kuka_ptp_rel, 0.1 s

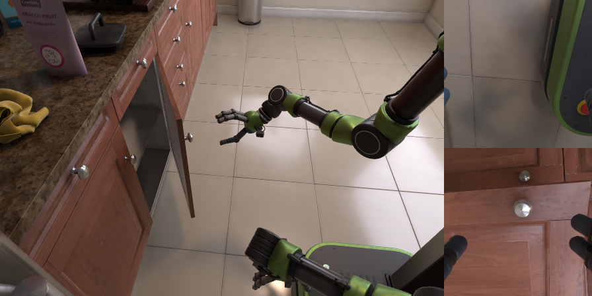R joints 47 5 78 45 -71 -81, 559 -430 615, 91 41 -8, 8 4 100, 99, tips 0 -58 145, 12 58 147, -12 58 147. L joints -33 6 67 22 -107 33, 340 5 429, 0 0 -100, -100 0 0, 126, tips 0 75 145, 12 -74 147, -12 -74 147. Torso joints 413. Camera 476 321 1316, 8 -69 -72, -99 -11 0

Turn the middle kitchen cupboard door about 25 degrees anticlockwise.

R: GRIP(99.7)
